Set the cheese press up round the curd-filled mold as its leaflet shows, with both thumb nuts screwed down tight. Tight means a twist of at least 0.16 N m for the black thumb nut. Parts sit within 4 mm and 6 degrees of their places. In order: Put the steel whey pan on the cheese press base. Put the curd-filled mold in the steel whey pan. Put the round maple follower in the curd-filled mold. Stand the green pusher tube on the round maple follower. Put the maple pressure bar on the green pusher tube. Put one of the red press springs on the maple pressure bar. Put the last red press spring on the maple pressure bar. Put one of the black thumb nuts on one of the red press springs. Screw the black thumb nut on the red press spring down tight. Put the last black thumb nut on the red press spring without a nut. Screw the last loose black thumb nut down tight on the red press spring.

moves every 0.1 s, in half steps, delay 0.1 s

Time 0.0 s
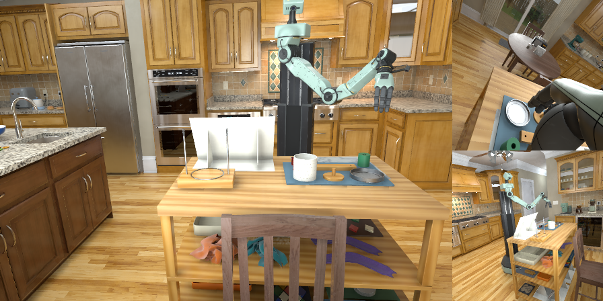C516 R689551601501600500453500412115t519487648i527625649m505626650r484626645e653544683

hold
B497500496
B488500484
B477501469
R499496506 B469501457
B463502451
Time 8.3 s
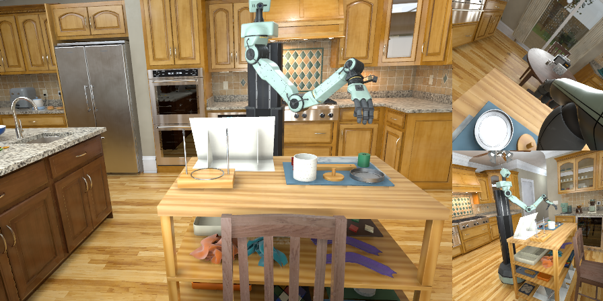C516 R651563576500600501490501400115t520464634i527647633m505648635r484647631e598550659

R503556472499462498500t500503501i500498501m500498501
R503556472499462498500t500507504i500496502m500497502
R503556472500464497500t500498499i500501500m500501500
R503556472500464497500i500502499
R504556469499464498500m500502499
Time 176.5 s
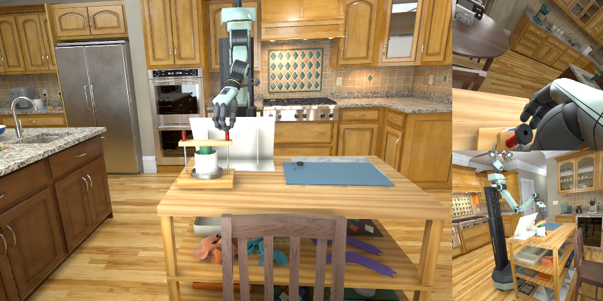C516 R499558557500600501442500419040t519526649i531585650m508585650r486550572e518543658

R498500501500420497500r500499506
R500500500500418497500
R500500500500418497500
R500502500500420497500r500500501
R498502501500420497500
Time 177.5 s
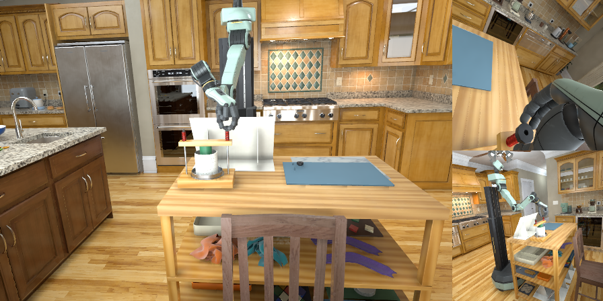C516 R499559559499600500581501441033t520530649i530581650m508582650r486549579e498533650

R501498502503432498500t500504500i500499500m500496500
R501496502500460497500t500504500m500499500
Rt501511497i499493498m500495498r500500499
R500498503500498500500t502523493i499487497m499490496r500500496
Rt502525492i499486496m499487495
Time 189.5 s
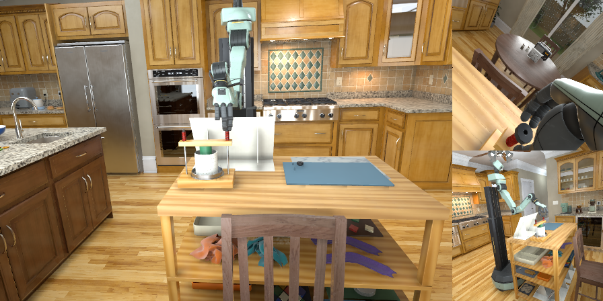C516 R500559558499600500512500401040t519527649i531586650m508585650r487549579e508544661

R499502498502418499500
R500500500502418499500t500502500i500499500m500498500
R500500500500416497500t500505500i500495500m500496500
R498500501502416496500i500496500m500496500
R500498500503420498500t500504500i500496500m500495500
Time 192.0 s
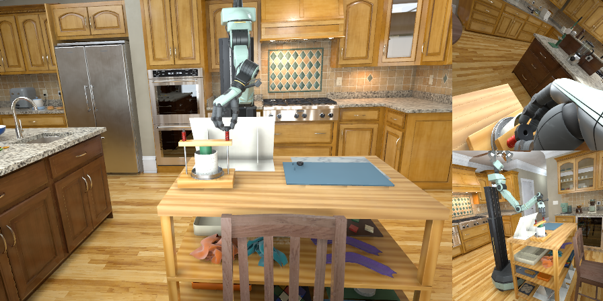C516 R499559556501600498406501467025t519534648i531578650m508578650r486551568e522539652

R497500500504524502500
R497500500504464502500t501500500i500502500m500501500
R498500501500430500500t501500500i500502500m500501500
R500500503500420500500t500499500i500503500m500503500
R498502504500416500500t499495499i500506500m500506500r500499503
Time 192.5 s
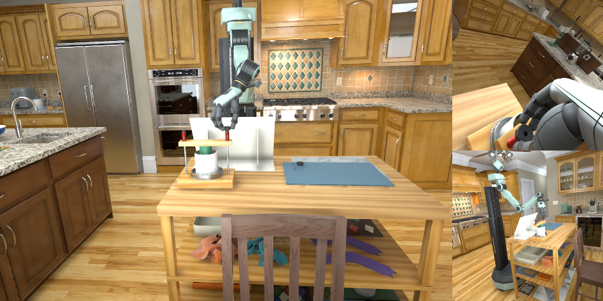C516 R499559556501600499411500455030t521531649i531580650m508580650r486551568e522538651

R498502501500416500500t499495499r500499506
R499502498500418500500t499496500r500499506
R500500500499420498500t500499500r500499507
R501500502500420497500r500499506
R500500500500420497500r500499505
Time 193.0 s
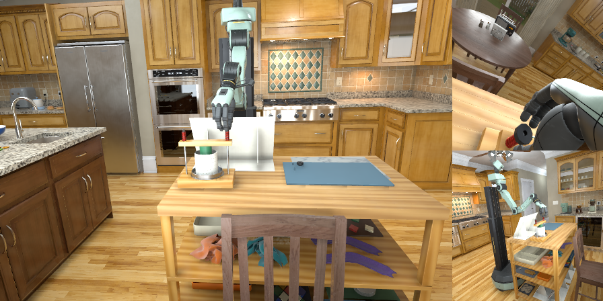C516 R499559557500600500468500405040t520526648i531585650m508585650r487549576e514545661

R499500498499420498500
R498502501499418498500
R498500501500418497500
R500498500502418499500
R500500500502418499500t500502500i499498500m500497500
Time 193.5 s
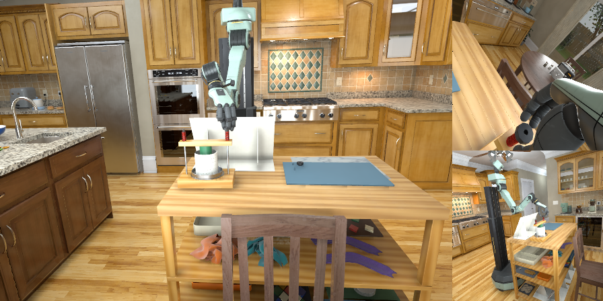C516 R499559558500600500543501410040t520526648i531585650m508585650r487549580e504541658

R500500500500416497500t500505500i499496500m500495500
R499498498500416497500t500508500i500496500m500495500
R500498500502420499500t500503500i500496500m500495500
R498498501502428499500t500503500i500496500m500496500
R501498502500456497500t500502500i500496500m500500499
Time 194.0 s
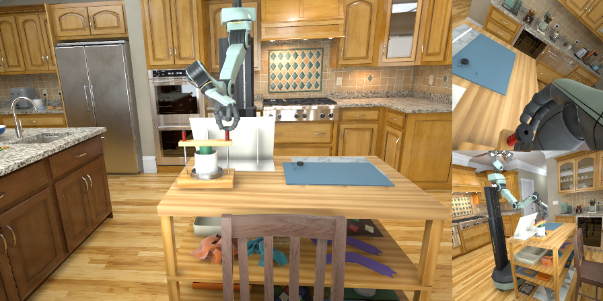C516 R499559559499600500594501465029t520532648i531581650m508580650r487549580e495526644

R501498502502484499500i500501500m500501499
Rt500504499i500498499m500497499
R500498503t501516496i499492498m500489498r500500497
Rt502522493i498488497m499486496
Rt503524493i498488497m499486495r500500496
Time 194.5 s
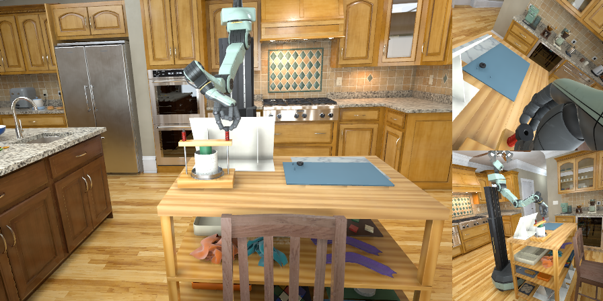C516 R499559559500600501597500478025t520534648i531578649m508579650r487549578e494520639

R500500503500514500500t502523493i499490497r500500497
R498500501500542500500t501516495i499493498m500491496r500500497
R500500500500566500500r500500497
R500500500498578501500r500501497
R500500500498584501500t502518495i499492498m500489496r500501497
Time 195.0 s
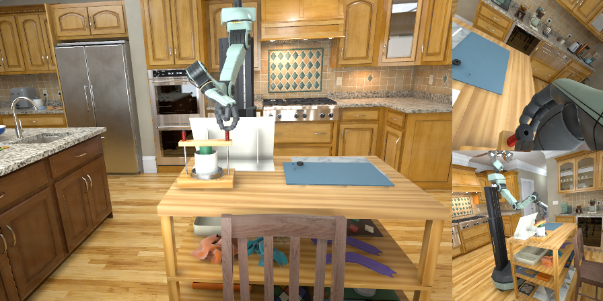C516 R499559559500600501583500445024t519535648i531578649m507578650r487549573e495528645

R500500500500584500500t502519494r500501497
R501500502500580500500r500501497
R500500500500578500500r500501497
R500500500500578500500t502518495r500501498
R500500500500578503500
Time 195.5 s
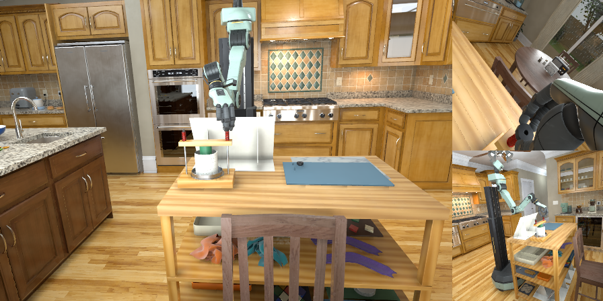C516 R500559558501600501520500402024t520535648i531578650m507578650r487551568e504542659

R500500500500578503500
R500500500501578502500
R500500500501578502500t502517495m500490497
R500500500501578502500
R500500500501580502500m500491497
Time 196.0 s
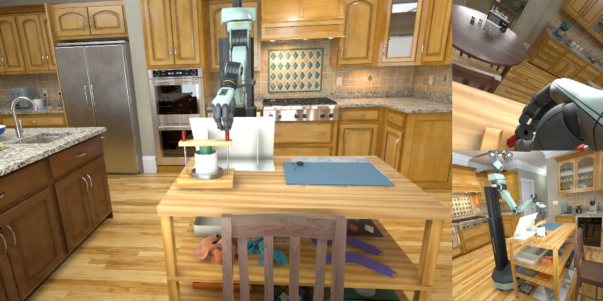C516 R499559557501600500448500415024t520535648i531578650m508578650r487551568e515545661

R500500500501582502500
R500500500501582502500t501516496
R500500500501580502500t500509498i499496499m500495498
R499500498500576500500t500501500i500499500m500499500
R497500500500544500500t500500499i500501500m500501500
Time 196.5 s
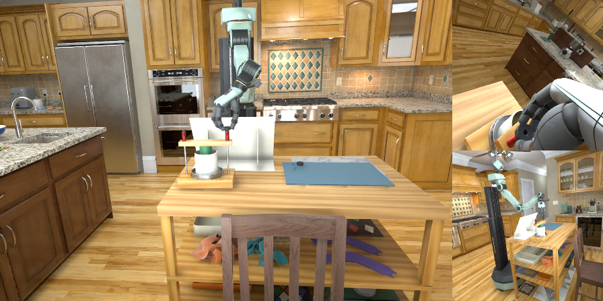C516 R499559556500600499403500476025t520534648i531578650m508578650r487551568e523537650

R498500501503486500500t501500500
R501500502502442499500t501500500i500502500m500501500
R500500503500422500500m500502500
R497500502500416500500t500496500i500505500m500505500
R500500500499418498500t499494500i500506500m500507500r500498505
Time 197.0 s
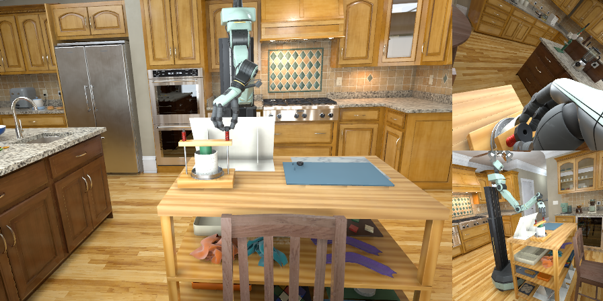C516 R499559557500600501416501446030t520532648i532581650m508580650r487551568e522539653

R502500499499418498500t499495500i499506500m500505500r500497508
R500500500499420498500t499498500i499502500r500498509
R497500500499422498500r500499507
R496500501499422498500m501500500r500500504
R497500500498422497500
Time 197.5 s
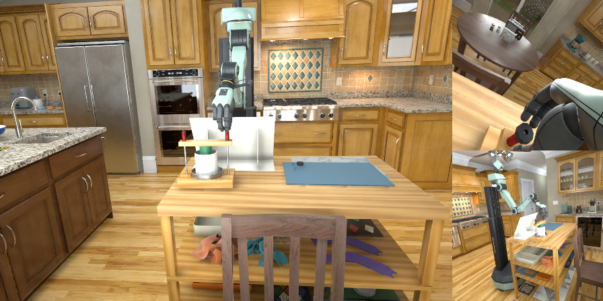C516 R500559557500600501477501403041t519527648i531586650m508586650r487548578e513545661

R499500498498422497500r500500501
R499500498500422497500
R499500498500420497500
R499498498500420497500m500499500
R499498498500418497500t500504500i500496500m500495500
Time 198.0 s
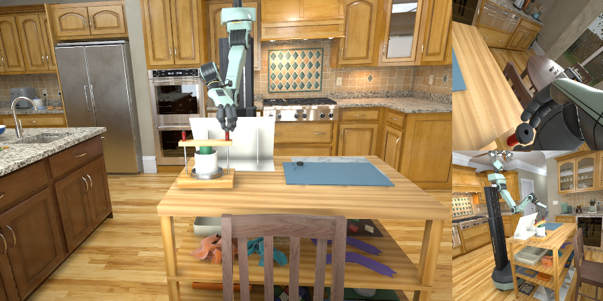C516 R499560558499600501550501413040t519527648i530586650m509586650r487548580e503540657

R499498498500416497500t500507500i500493500m500492500
R500498500502418499500t500510500i500490500m500490500
R500498500502424499500t500509500i500495500m500495500
R501498502502442499500t500498500i500499499m500499499
R500498503500472500500t501510497i499494498m499494497r500500499
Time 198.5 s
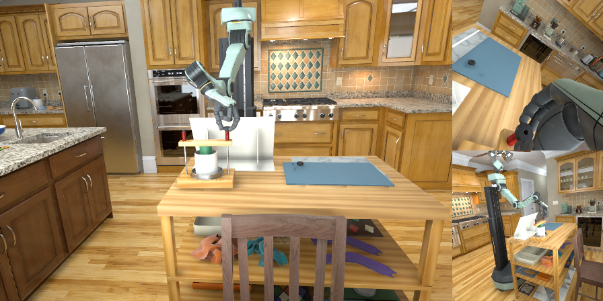C516 R499559559500600501596501471026t520534649i531580650m508578651r487548580e495524642

Rt502524491i498487496m499487494r500500497
Rt504535486i498482494m499482492r500500496
hold
R501496502502512499500t504533487i497482494m499482492r500500497
R501496502500534500500r500500497
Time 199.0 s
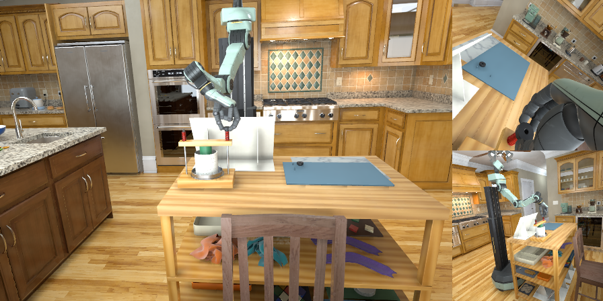C516 R498560559500600501597501476023t520536648i532578649m508577649r487548576e494520639

R500496503500554500500r500500497
R501496502500570500500r500501497
R500496500500576500500r500501497
R500496500498578501500
R500496500498578501500t503533487m501483493r500501497
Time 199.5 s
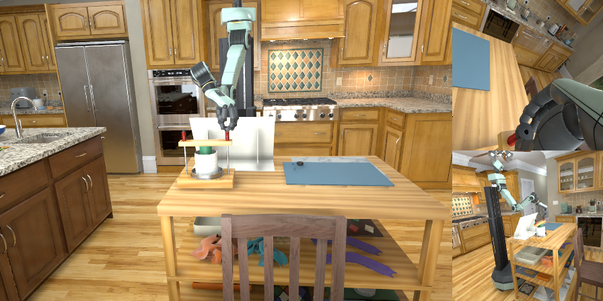C516 R499560558500600502567501426023t520536648i530578649m507577649r487549571e498533650

R500496500498578501500
R500498500498572501500
R502498499498560501500t502532488i498483495r500502499
R502498499500550500500
R502498499500546500500
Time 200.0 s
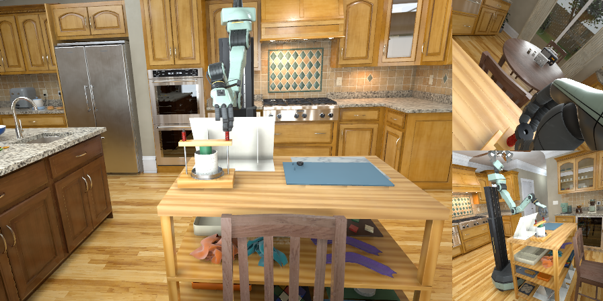C516 R499560558501600500508500400023t520535648i531578649m509577650r487551568e507544661

R502498499501546502500t503531488i497485495m499484493
R500498500501546502500t503530489m499485494
R500498500500546500500t503529490i497486496
R500498500500546500500t503528490m499486494
R500498500501546502500
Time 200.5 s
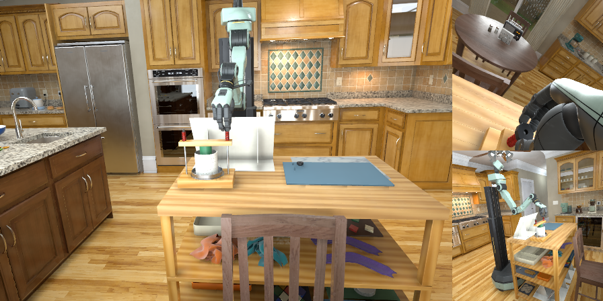C516 R499560557501600500464500407023t519535648i532578650m508577650r487552568e513545662

R500498500501546502500t503527490
R500498500501546502500i497486496
R500498500501546502500t503527491
R499498498500546500500t503528490
R500498500500548500500
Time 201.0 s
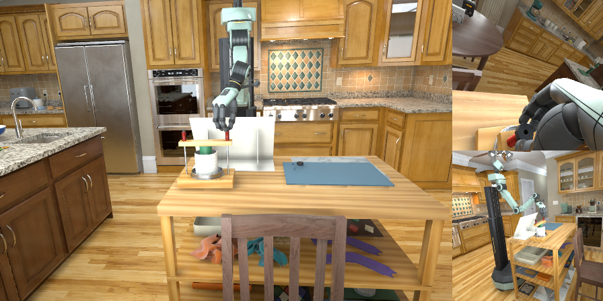C516 R499560557501600500427500431023t518535648i531577650m508577650r487552568e518543659

R498498501501548502500
R500498500503546500500
R498498501502546499500t507527491i498488496
R500498503500548500500
R500498503501542502500t510527491
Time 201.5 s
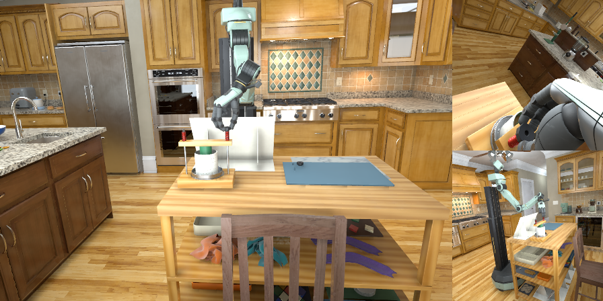C516 R499560556501600499405501469023t514535648i532576650m508578650r487552568e523538651

R500498503503530500500
R500498503500488500500
Rt512527491
hold
hold
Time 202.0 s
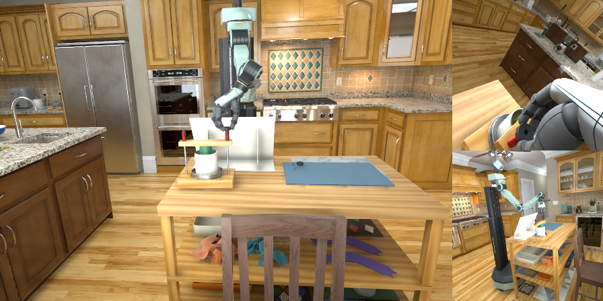C516 R499560556500600499403500475023t517535648i532577650m508578650r487552568e524536649

hold
Rt506515496i498493498m499492497
R500496503t501501500i500499500m500499500
Rt500499500i500501500m500501500
hold
Rt501500500i500501500m500501500
Rt501500500i500501500
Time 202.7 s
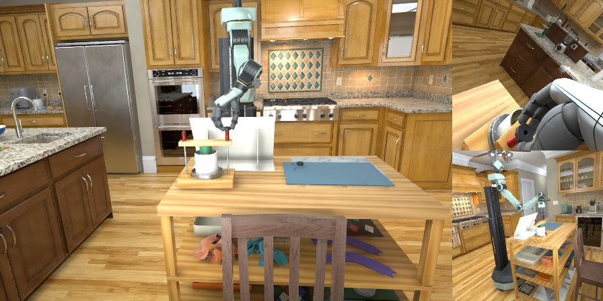C516 R499559556500600499403500476027t516533648i532579650m508579650r487552568e524536649

Rt500496500i500504500m500504500
Rt502492500i499508500m500507500r500498505
Ri498509499m500507499r500499506
Ri499505500m500504500r500499506
Rt501500500i499500500m500501500r500499506
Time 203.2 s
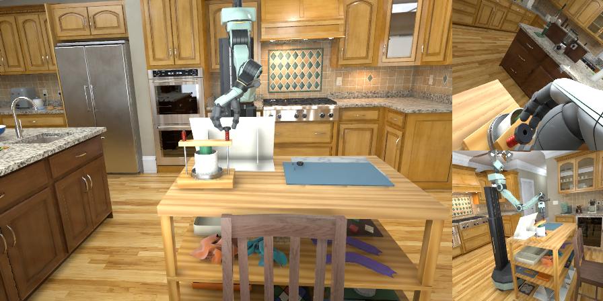C516 R499559556500600499403500476041t518526648i532587650m508586650r487550572e524536649

R500486500t501498500i500501500m500503500r500498505
R503468500r500498504
R522462505499492498500i500502500
R549468510500484500500r500500502
R573478518500476500500
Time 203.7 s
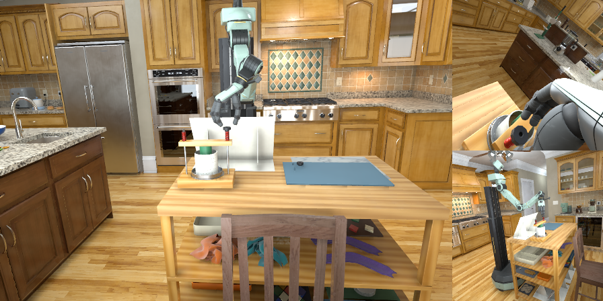C516 R501554557501600498404500473047t519523648i531589650m508590650r487548579e524535648

R592484526500470500500
R602492529500466500500
R602496526502466499500
R599510529502466499500
R598526530502468499500
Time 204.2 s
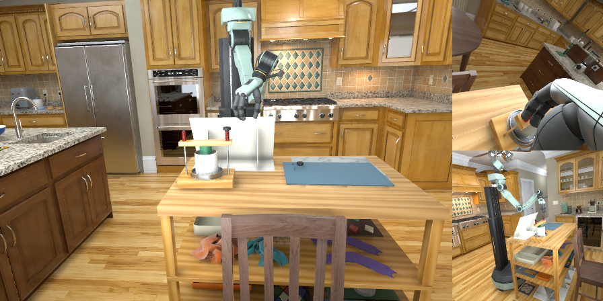C516 R526550564501600498415500447048t519523648i531590650m508590650r487548580e534540656

R592544532502470499500
R587558533502472499500
R579564532500474500500
R573564531500474500500
R572566532500474497500
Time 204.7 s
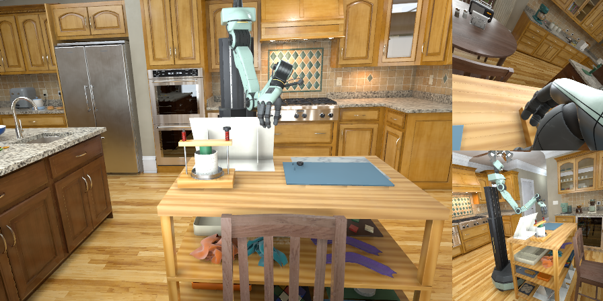C516 R551562573500600499433500426048t519523648i531590650m508590650r487548580e539548669

R571568535500476497500
R568570541500474500500
R564570546500472500500
R561570551500472497500
R561572554500472497500
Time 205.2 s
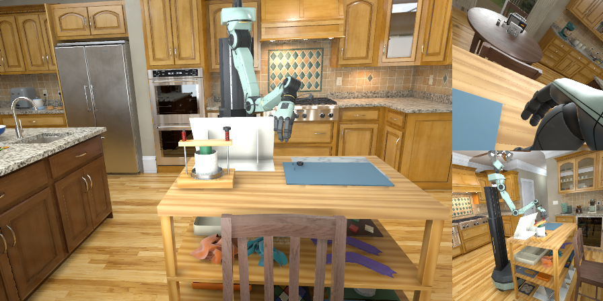C516 R570581584500600500454500411048t519523648i531590650m508590650r487548580e539555684

R558572554500472500500
R556572555500472500500
R551566549500474497500
R545558538500478497500
R530546522499486498500
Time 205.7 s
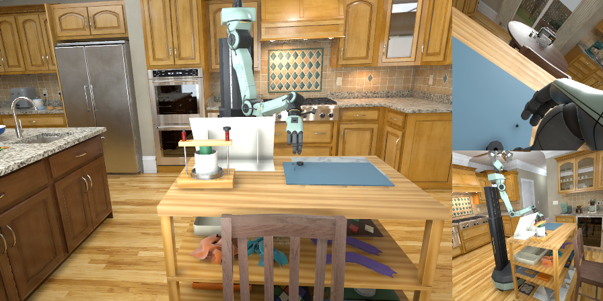C516 R586600599500600500479500402048t519523648i531590650m508590650r487548580e536559697

R515532509499494498500
R505518503502498499500
hold
R498502501
hold
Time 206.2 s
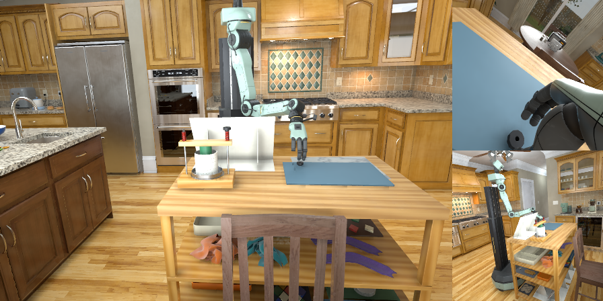C516 R591608602500600500485500401048t519523648i531590650m508590650r487548580e535559700

hold
R499516498
R497536500t500501500m500499500
R497538500t500504500i500496500m500496500
R500530500t500507500i500493500m500492500
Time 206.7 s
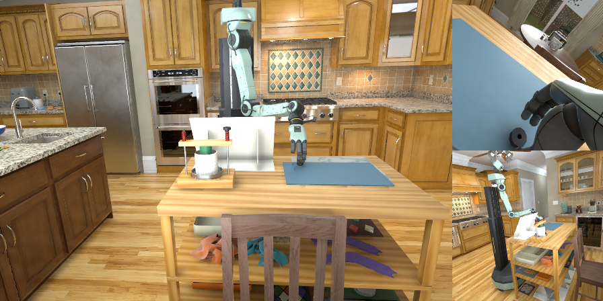C516 R590612602501600501485501401048t519523648i531590650m508590650r487548580e534560700

R500520500t500510500i500490500m500490500
Rt501500500i500499500m500499500
R500502500t501511498i499495499m499495498r500500498
Rt500499500i500498500m500498500r500500499
Rt499502501i500496501m500496501
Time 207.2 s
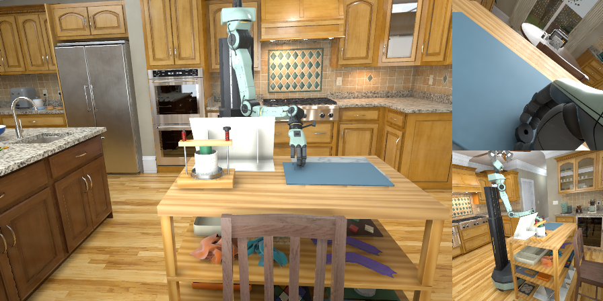C516 R590617602501600501485501401032t520531648i531582650m508582649r487548580e534560700

Rt500506499i500497500m500498500
Rt502522493i499492497m499492496r500500497
R496486495500498500500t504532488i498487495m499487494
R491466489t503527491m500488495r500500496
R480444478500494500500t503529490i498483495m500484494r500500497
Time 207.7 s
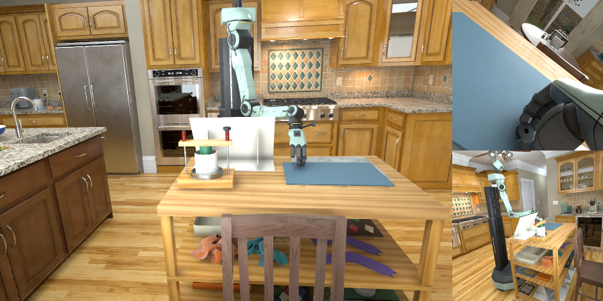C516 R590616602501600500486501401025t520536647i531580650m507579649r487548577e534560700

R467430465500490500500i498482495r500500497
R456424454500488500500t503528490i498484495m499485494r500500497
R447422450500488500500t502526491i498485496m499488495r500501497
R446420445500488500500t502524492i498487496m500489496r500501497
R446420445500486500500t502522493r500501497
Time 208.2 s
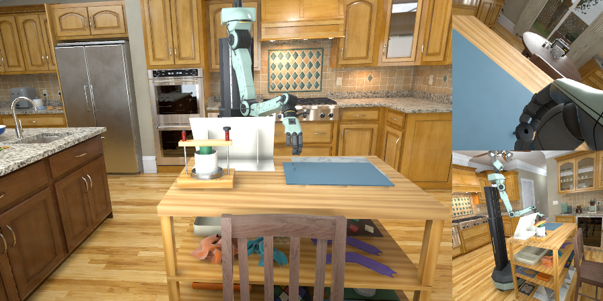C516 R580597592501600500495500400024t520535648i531579650m508578649r487549572e533559695

R439422452500486500500i498488497m500490497r500501497
R426428462501484502500t501521494r500501498
R418438471501484502500t501520494i498489497m499491497r500502499
R411450478498484501500t501519494
R406460488498482501500t501518494i499490497
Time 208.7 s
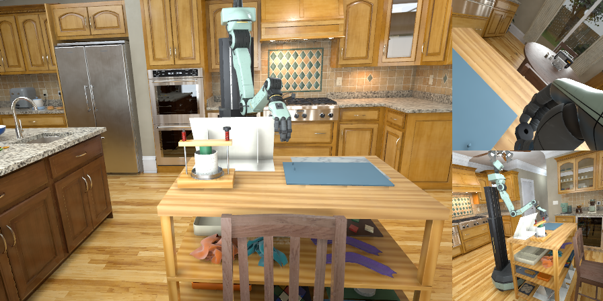C516 R562577580501600501510501400025t520535648i531580650m508578649r487551568e530556684

R401466497500482500500t501518495
R398468500500482500500t501520494i499489497
R396466498500482500500t501521494i498488497m500490496
R396460501501484502500
R396458504501484502500
